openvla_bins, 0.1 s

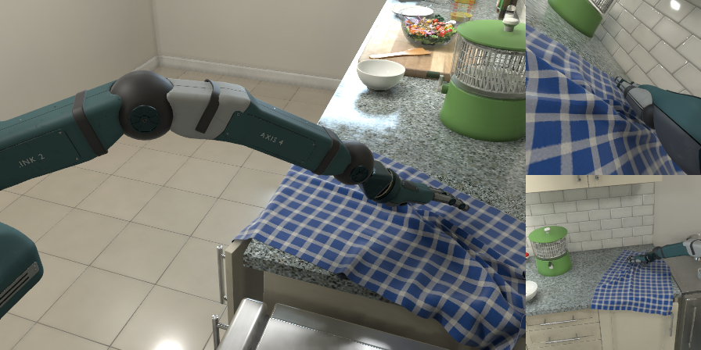R 298 103 964, 20 79 58, 96 -28 6, 29, tips 56 104 74, 26 144 96, 5 153 102. Camera 1523, 1 -84 -55

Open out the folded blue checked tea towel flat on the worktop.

128 130 129 128 128 128 78 128 128 128 128 128 128 128 128 128
